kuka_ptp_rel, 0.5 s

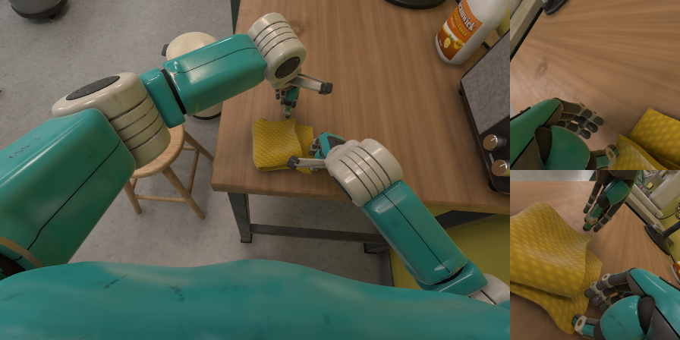R joints 12 29 -34 123 5 -78 57, 319 -82 13, 3 21 -98, 99 -15 0, 17, tips 10 17 82, 14 45 83, 2 45 83, -8 44 81, -18 46 72. L joints 67 8 -72 68 47 -70 46, 410 -35 36, -27 -6 -96, -94 23 25, 22, tips 10 -16 82, 14 -48 82, 2 -49 83, -8 -49 80, -18 -50 72. Torso joints 308. Camera 107 4 415, 41 4 -91, 8 -100 0

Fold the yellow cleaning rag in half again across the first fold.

R: GRIP(21.7)
R: SET_index({index_x -1.2, index_y -0.1, index_z -0.3})
L: PTP_REL {A1 0.77, A2 -4.29, A3 -1.02, A4 -9.10, A5 1.93, A6 -4.03, A7 -2.16}
L: GRIP(24.5)
L: SET_thumb({thumb_x -0.8, thumb_y 11.1, thumb_z 2.6})
L: SET_index({index_x 0.0, index_y -3.8, index_z 0.5})
L: SET_middle({middle_x 0.0, middle_y -1.9, middle_z 1.0})
